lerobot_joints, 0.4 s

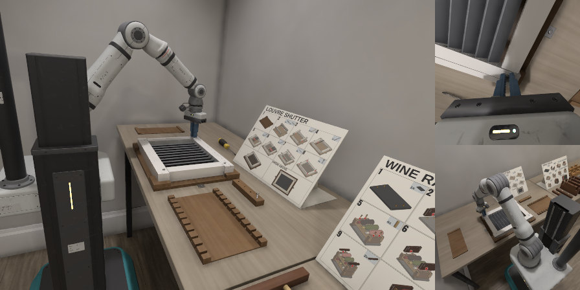R joints 79 32 98 0 50 164, 166 -538 68, 0 0 -100, 89 45 0, 8. Torso joints 429. Base. Camera -984 -59 445, 83 -45 -32, -45 -89 9
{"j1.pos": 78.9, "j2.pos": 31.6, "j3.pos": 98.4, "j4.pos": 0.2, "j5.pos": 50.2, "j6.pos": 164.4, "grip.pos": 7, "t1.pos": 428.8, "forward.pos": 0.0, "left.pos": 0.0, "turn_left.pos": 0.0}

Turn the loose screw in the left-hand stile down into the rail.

{"j1.pos": 78.9, "j2.pos": 31.5, "j3.pos": 98.3, "j4.pos": 0.2, "j5.pos": 50.4, "j6.pos": 164.2, "grip.pos": 20, "t1.pos": 429.0, "forward.pos": 0.1, "left.pos": 0.0, "turn_left.pos": 0.0}
